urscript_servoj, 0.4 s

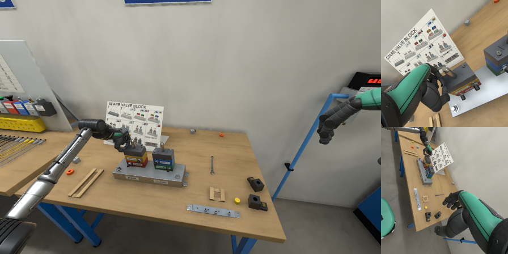R joints 96 113 -50 132 122 -84 -2, 270 -330 445, -1 0 -100, 87 50 -1, 62, tips 15 8 124, 21 85 125, 4 85 125, -13 85 122, -28 88 109. L joints 52 27 -27 68 40 -69 -1, 659 250 160, -1 0 -100, -97 24 1, 0, tips 18 -37 106, 18 -58 108, 7 -43 66, -10 -41 58, -21 -40 53. Torso joints 322. Base. Camera 115 -9 601, 85 -10 -52, -11 -99 1
servoj([1.6699, 1.9676, -0.8739, 2.2991, 2.1368, -1.4720, -0.0384]) # right
rq_move(91) # right
set_thumb([0.015, 0.008, 0.124]) # right
set_index([0.021, 0.085, 0.125]) # right
set_middle([0.004, 0.085, 0.125]) # right
set_ring([-0.013, 0.085, 0.122]) # right
set_little([-0.028, 0.088, 0.109]) # right
servoj([0.9042, 0.4663, -0.4736, 1.1901, 0.6941, -1.2124, -0.0160]) # left
rq_move(255) # left
set_thumb([0.018, -0.037, 0.106]) # left
set_index([0.018, -0.058, 0.108]) # left
set_middle([0.007, -0.043, 0.066]) # left
set_ring([-0.010, -0.041, 0.058]) # left
set_little([-0.021, -0.040, 0.053]) # left
set_torso([0.322])
set_base([0.000, 0.000, 0.0000])

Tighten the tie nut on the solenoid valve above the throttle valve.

servoj([1.6717, 1.9708, -0.8738, 2.3002, 2.1389, -1.4729, -0.0400]) # right
rq_move(90) # right
set_ring([-0.013, 0.086, 0.122]) # right
servoj([1.0563, 0.4236, -0.4564, 0.8643, 1.0688, -1.2804, -0.7704]) # left
set_thumb([0.019, -0.039, 0.105]) # left
set_index([0.019, -0.055, 0.107]) # left
set_middle([0.007, -0.044, 0.065]) # left
set_ring([-0.010, -0.041, 0.056]) # left
set_little([-0.021, -0.041, 0.052]) # left
set_base([0.000, 0.000, 0.0004])
